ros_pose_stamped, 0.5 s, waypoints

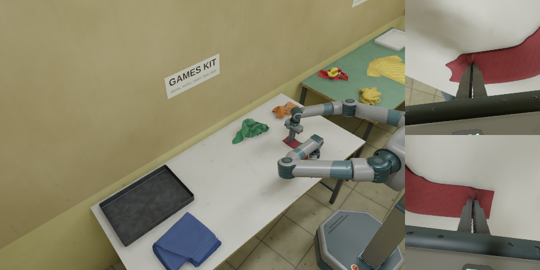R 704 66 21, 0 0 -100, 100 3 0, 5. L 456 180 19, 0 0 -100, 61 -79 0, 4. Base. Camera -200 1450 1625, 60 -40 -70, -60 -80 -6
right_pose: {position: {x: 0.7043, y: 0.0659, z: 0.0212}, orientation: {x: 0.697, y: 0.717, z: -0.001, w: 0.002}}
right_gripper: {position: 0.0049}
left_pose: {position: {x: 0.4561, y: 0.1798, z: 0.0195}, orientation: {x: 0.946, y: 0.323, z: 0.001, w: 0.000}}
left_gripper: {position: 0.0036}
base: {forward: 0.0000, left: 0.0000, turn_left: 0.000}

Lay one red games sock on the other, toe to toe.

right_pose: {position: {x: 0.7091, y: 0.0659, z: 0.0198}, orientation: {x: 0.697, y: 0.717, z: 0.000, w: 0.001}}
right_gripper: {position: 0.0379}
left_pose: {position: {x: 0.4541, y: 0.1827, z: 0.0185}, orientation: {x: 0.946, y: 0.323, z: 0.002, w: 0.000}}
left_gripper: {position: 0.0375}
